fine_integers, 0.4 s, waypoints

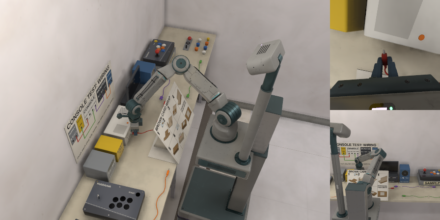R 569 147 87, 0 0 -100, 38 -92 0, 12. Base. Camera 28 1195 1505, 22 -66 -72, -94 -33 1
56903,14712,8711,30797,6115,30,1184,0,0,0

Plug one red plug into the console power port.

56721,16543,8326,31325,2432,-16,612,-8,1,-5
